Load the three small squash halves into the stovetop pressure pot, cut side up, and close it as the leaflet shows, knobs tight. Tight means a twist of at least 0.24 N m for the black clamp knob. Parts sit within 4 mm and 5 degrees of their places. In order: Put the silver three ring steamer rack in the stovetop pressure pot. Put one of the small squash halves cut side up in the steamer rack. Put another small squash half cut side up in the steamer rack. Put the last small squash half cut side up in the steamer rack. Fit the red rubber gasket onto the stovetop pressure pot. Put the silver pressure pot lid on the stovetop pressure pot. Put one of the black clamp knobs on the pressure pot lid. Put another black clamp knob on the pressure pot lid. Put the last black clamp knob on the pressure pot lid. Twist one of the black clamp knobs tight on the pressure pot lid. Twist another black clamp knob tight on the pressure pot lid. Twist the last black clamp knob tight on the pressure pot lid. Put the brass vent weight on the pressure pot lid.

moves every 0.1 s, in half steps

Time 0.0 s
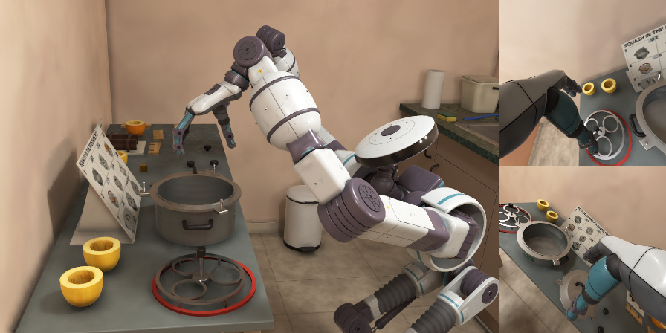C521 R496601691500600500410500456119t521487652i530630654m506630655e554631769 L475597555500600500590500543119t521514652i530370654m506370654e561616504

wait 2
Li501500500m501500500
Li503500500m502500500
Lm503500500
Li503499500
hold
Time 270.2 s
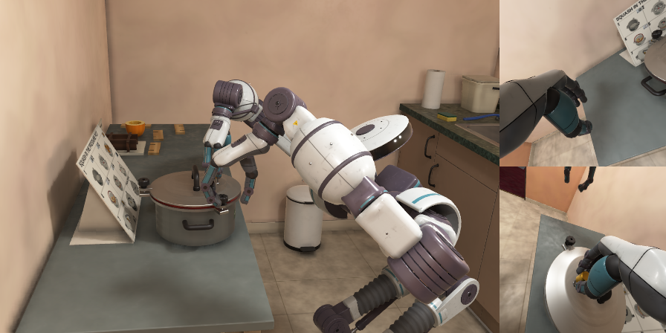C521 R479640622500600500463500407017t521539653i534575654m509578654e512626750 L493620526500600500598500519047t522476653i534409655m509409654e590623460

R501512502
R500512500
R499496498
hold
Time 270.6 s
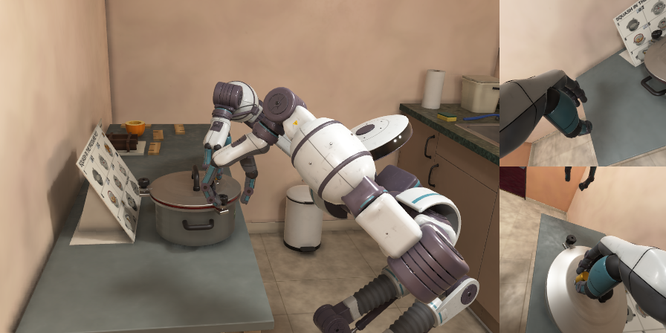C521 R479640623500600500463500407018t521539653i534574654m509578654e512626751 L493620526500600500598500519047t522476653i534409655m509409654e590623460

hold
hold
R500500500
hold
hold
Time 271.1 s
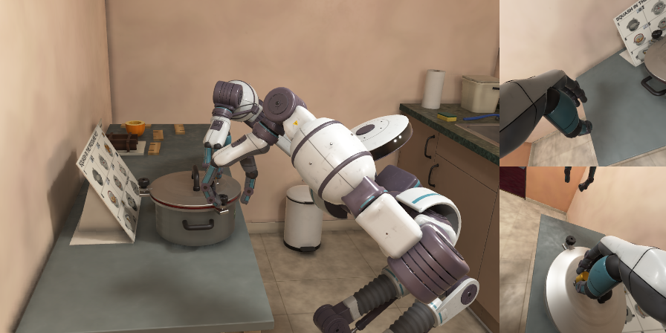C521 R479640622500600500463500407018t521539653i534574654m509578654e512626750 L493620526500600500598500519047t522476653i534409655m509409654e590623460

R499502503
R500502504
R504502503
R504500498
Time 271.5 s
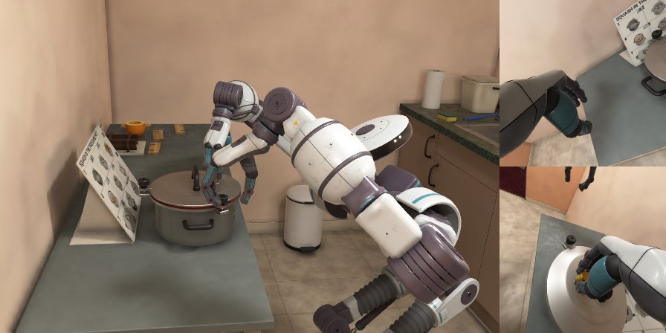C521 R479641623500600500463500407018t521539653i534574654m509578654e512627751 L493620526500600500598500519047t522476653i534409655m509409654e590623460

R502500495
R502500495
R499502494
R497502495
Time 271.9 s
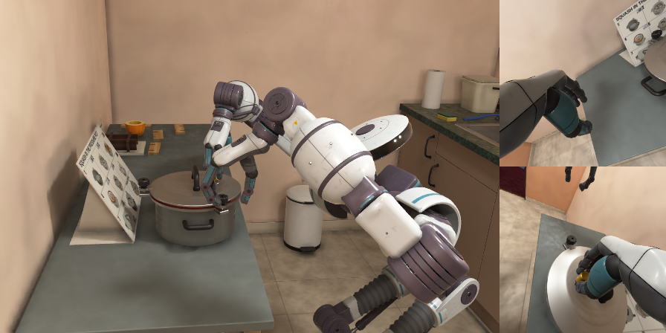C521 R479641622500600500463500407018t521538653i534574654m509578654e512626751 L493620526500600500598501519047t522476653i534409655m509409654e590623460

R496502495
R494502496t501514496i499497499
R493502499
R494502501
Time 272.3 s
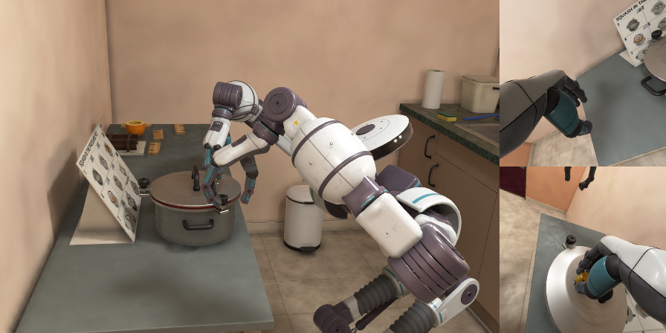C521 R479641622500600500463500407018t522538653i534574654m509577654e512626750 L493620526500600500598501519047t522476653i534409655m509409654e590623460

R495502503
R497502504
R502502504
hold
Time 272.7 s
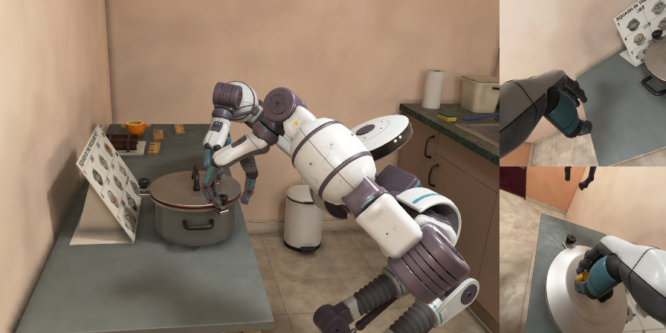C521 R479641623500600500463500407018t522538653i534575654m509577654e512627751 L493620526500600500598500519047t522476653i534409655m509409654e590623460

R504500500
R505500497
R505500496
R500502496
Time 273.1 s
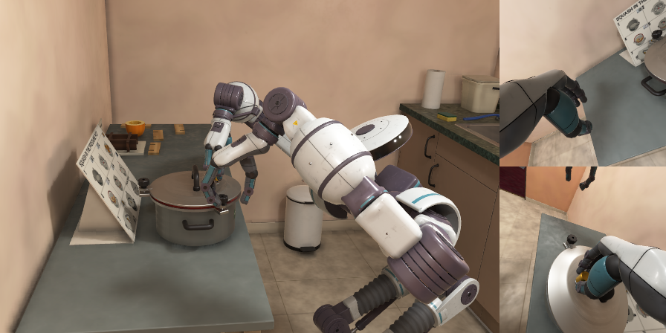C521 R480642623500600500463500407018t521538653i534575654m509578654e512627751 L493620526500600500598500519047t522476653i534409655m509409654e590623460

R496502497
R496502497
hold
hold
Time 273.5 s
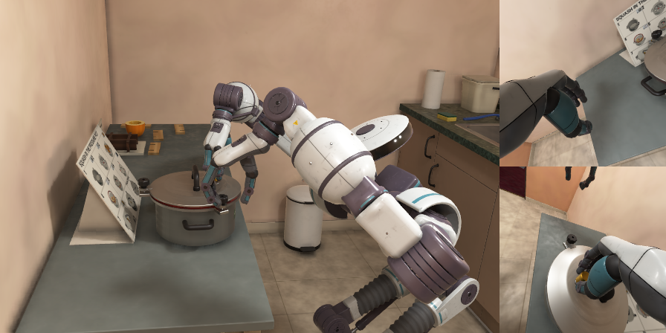C521 R479642623500600500463500407018t521538653i534575654m509578654e512627751 L493620526500600500598501519047t522476653i534409655m509409654e590623460

R498502501
R501504502
R501506502
R501506502
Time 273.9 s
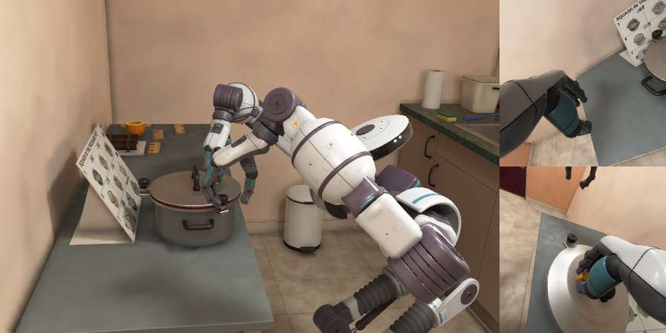C521 R479643623500600500463500407018t521539653i534575654m509578654e512627751 L493620526500600500598500519047t522476653i534409655m509409654e590623460

R501508502
R501510502
R500508500
hold
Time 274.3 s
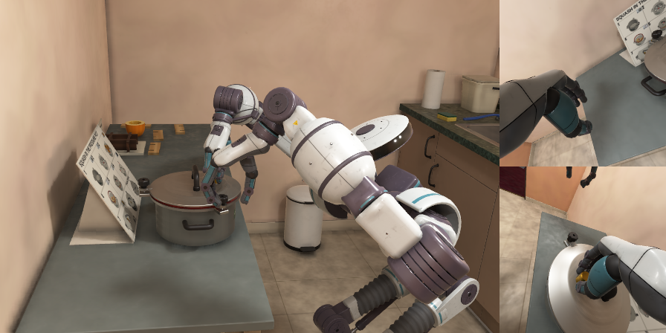C521 R479644623500600500463500407018t521538653i534575654m509578654e512628752 L493620526500600500598501519047t522476653i534409655m509409654e590623460

hold
R500506500t500507498i500498499m500496498
Rt500501500i500500501m500499500
Rt500499500i500501500m500501500
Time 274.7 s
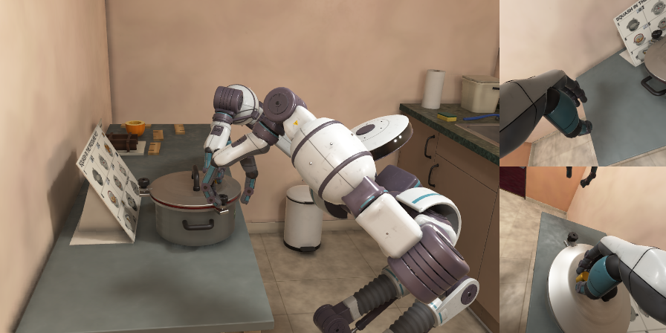C521 R479645623500600500463500407019t521537653i534575655m509578654e512628752 L493620526500600500598501519047t522476653i534409655m509409654e590623460

R500502500i500501500
Rt500499500i500501500m500501500
R500498500i500502500m500501500
Rt500495500i500506500m500505500
Rt500491500i500512500m500510500
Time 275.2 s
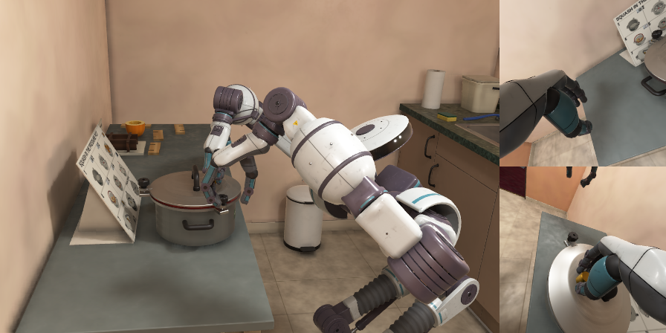C521 R479645623500600500463500407024t521535653i534578654m509581654e512628752 L493620526500600500598500519047t522476653i534409655m509409654e590623460

Rt500492500i500509500m500508500
Rt500496500m500504500
R500496500
R500478500t500501500m500499500
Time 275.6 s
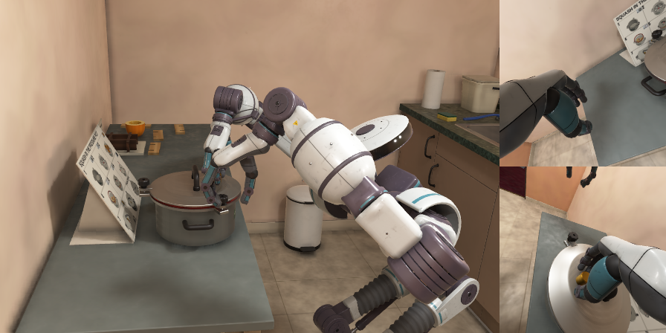C521 R479644623500600500463500407039t521528653i534587655m509588654e512628752 L493620526500600500598500519047t522476653i534409655m509409654e590623460

R498456501t500499500i500501500m500501500
R490432511500502500500t500496500i500505500m500504500
R480418527500506500500t500492500i500508500m500508500
R463430551500510500500t500490500i500510500m500510500
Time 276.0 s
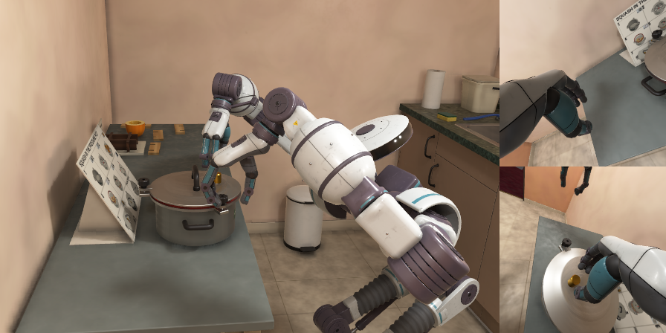C521 R477631626500600500461500408046t521525653i534591655m509592654e513623750 L493620526500600500598500519047t522476653i534409655m509409654e590623460

R450452571502514499500t500489500i500511500m500511500
R441474581502516499500t500488500i500511500m500511500e509528518
R440484582501516502500t500488500i500512500m500511500
R438490583501516502500t501488500i500511500m500511500
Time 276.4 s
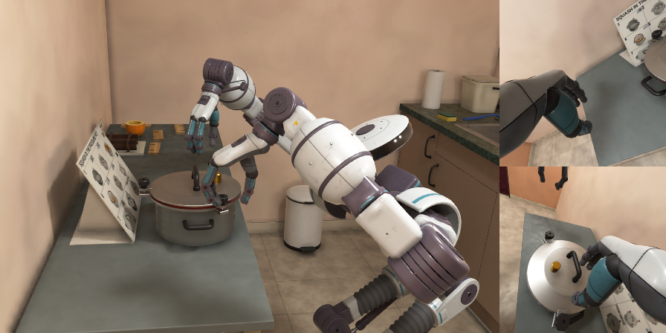C521 R465624641500600500452500412074t521511654i534605655m509605654e515628754 L493620526500600500598501519047t522476653i534409655m509409654e590623460

R441488584503516501500i500508500m500508500
R441486584503516501500
R441486584503516501500t500498500
R441486584501516502500
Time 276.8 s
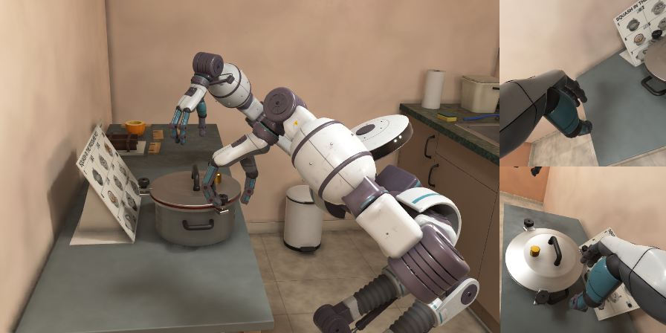C521 R452621659500600500442500419090t522503653i534613655m509613654e518632757 L493620526499600500598501519047t522476653i534409655m509409654e590623460

R441486584501516502500
R440486582503516501500
R442486577503516501500
R452488563503512501500
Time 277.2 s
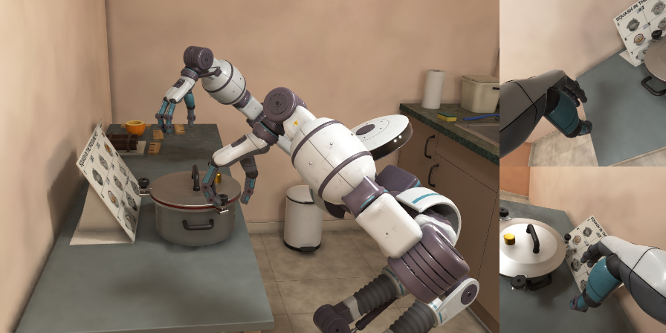C521 R440618676500600500433500426090t521503653i534613655m509613654e519633758 L493620526500600500598501519047t522476653i534409655m509409654e590623460

R467492547503508501500e497504499
R483496524
R495500507501502502500
hold
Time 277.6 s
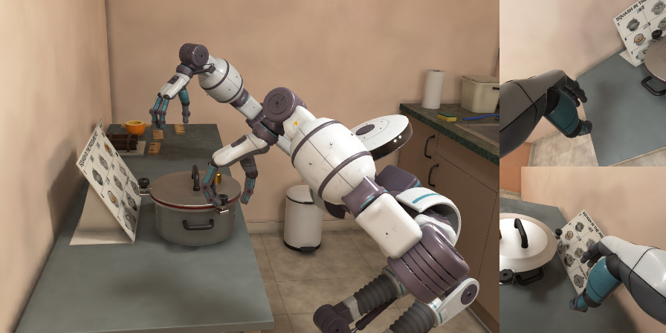C521 R435617682500600500431500428090t521503653i534613655m509613654e518633758 L493620526500600500598500519047t522476653i534409655m509409654e590623460

hold
hold
hold
hold
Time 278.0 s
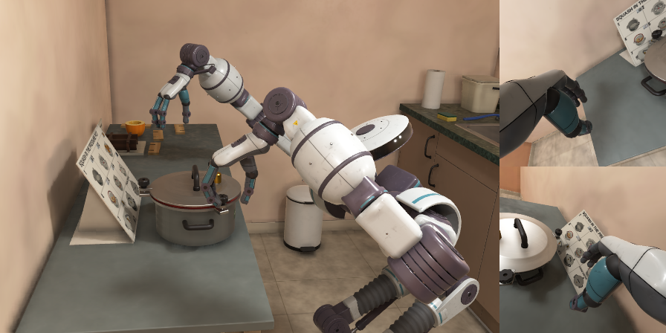C521 R435617682500600500430500428090t521503653i534613655m509613654e518633758 L493620526500600500598500519047t522476653i534409655m509409654e590623460

hold
hold
hold
hold
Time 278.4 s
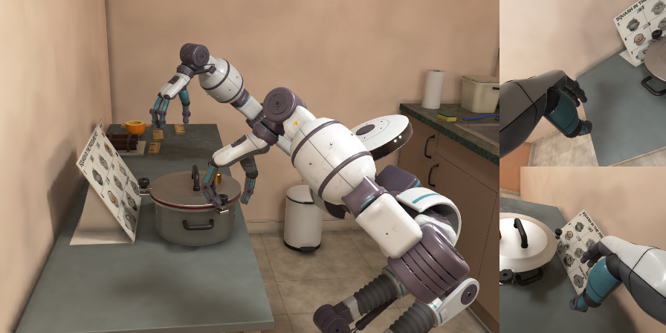C521 R435617682500600500430500428090t521503653i534613655m509613654e518633758 L493620526500600500598500519047t522476653i534409655m509409654e590623460

done
